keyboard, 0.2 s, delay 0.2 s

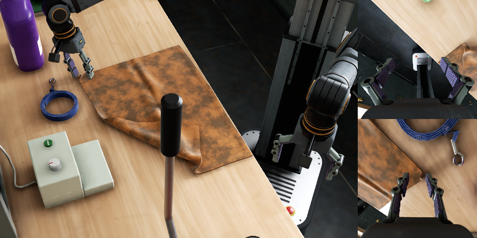R -262 1072 1116, 20 98 -5, -92 21 33, 42. L 303 899 647, 0 100 0, -92 0 39, 106. Camera 1103, 3 75 66, 100 -3 0

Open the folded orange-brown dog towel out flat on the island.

R> d6 r26 s4 z8
